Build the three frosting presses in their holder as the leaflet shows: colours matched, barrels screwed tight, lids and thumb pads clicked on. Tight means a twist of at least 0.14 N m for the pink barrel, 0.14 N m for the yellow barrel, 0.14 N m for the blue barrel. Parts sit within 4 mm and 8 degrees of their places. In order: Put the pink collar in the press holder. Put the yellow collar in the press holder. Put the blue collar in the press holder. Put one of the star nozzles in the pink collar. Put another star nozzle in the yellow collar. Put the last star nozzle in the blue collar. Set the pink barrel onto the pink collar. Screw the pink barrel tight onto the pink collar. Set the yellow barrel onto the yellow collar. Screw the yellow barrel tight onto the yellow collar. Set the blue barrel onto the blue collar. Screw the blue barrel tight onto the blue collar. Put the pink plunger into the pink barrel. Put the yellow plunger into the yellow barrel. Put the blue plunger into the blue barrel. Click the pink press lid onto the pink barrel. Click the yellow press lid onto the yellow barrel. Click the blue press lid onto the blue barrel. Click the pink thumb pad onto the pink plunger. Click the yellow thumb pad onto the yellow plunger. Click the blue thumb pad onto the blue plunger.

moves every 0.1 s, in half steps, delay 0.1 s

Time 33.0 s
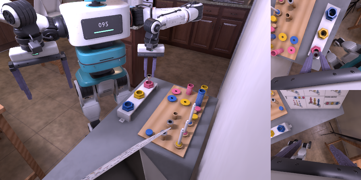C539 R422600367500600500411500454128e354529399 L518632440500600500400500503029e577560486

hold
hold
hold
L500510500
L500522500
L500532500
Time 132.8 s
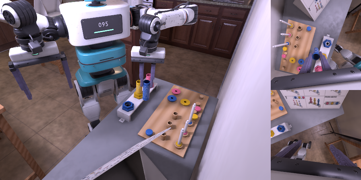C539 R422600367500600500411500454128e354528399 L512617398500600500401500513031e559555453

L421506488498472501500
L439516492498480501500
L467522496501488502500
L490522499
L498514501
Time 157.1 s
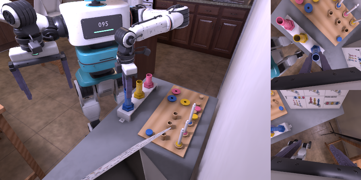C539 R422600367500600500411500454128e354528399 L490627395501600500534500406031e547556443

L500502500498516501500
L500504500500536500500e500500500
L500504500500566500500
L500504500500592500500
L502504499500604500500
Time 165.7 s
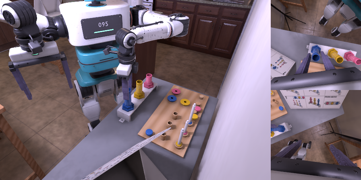C539 R422600367500600500411500454128e354528399 L490628395500600500522500598046e548565443

hold
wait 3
L502484499
L502464499
L500444500
L503434498e495460503
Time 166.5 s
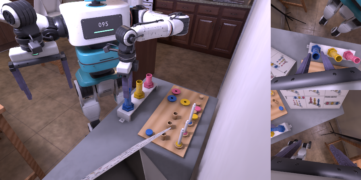C539 R422600367500600500411500454128e354528399 L490625395500600500522500597044e548563443

L522450487499500498500
L546476475500498496480
L567500465499498494500
L583514456498500492500
L590522452498500492500
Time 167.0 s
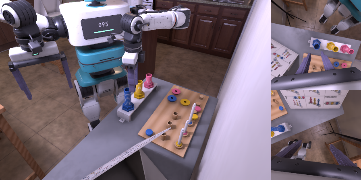C539 R422600367500600500411500454128e354529399 L499615390502600500522500598044e549557445

L590522452497500490500
L590522452497500490500e503502501
L590522452497500490500
L589522450497500490500
L588522453497500490500
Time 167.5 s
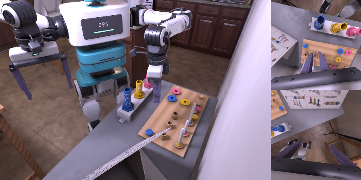C539 R422600367500600500411500454128e354529399 L524620377510600498522500598024e551560445

L588522453497500490500
L585522452497500490500
L577522457497500490500
L562522463
L538524478497500495500
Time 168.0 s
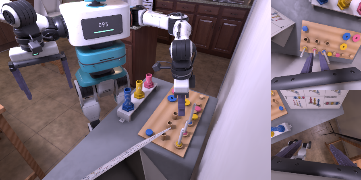C539 R422600367500600500411500454128e354529399 L547626365517598497522499598024e546564441

L514522489
L502514496
hold
hold
hold
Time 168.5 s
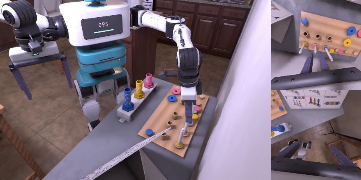C539 R422600367500600500411500454128e354529399 L553631362519598496522500598024e544566440

hold
L499514498
L499528498
L500536500500502500500e501510497
L500534500
L500524500
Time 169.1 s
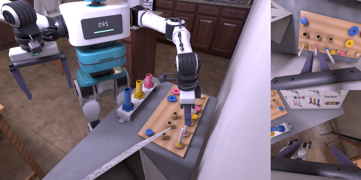C539 R422600367500600500411500454128e354528399 L552635362519598496522500598024e544568440

L500514500
hold
L500502500
L500500500500500500476
hold
hold
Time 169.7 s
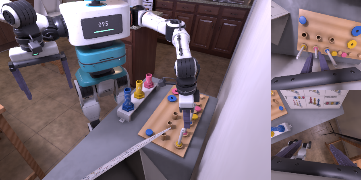C539 R422600367500600500411500454128e354528399 L552640362519598495523500597024e545570440

hold
hold
hold
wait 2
L500484500
L499464503
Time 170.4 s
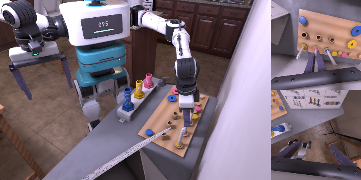C539 R422600367500600500411500454128e354528399 L552639362519598495523500597011e545570440

L495442512
L488432528501498502500
L476440554
L463456580500496500500e560468555
L460468593e560472562
